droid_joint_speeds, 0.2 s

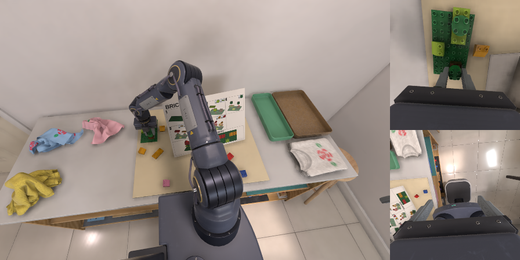R joints -32 28 22 77 -22 94 55, 375 32 485, 0 0 -100, 0 -100 0, 110. L joints 101 52 -35 79 52 49 -65, -199 623 57, 0 0 -100, 100 -2 0, 30. Torso joints 589. Base. Head 82 55. Camera -19 74 832, 8 57 -82, 99 -14 0

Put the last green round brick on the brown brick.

[0.00, 0.00, 0.00, 0.00, 0.00, 0.00, 0.00, 0.00, 0.00, 0.00, 0.00, 0.00, 0.00, -0.01, 0.00, 1.00, 0.000, 0.000, 0.000, 0.00, 0.00, 0.00]
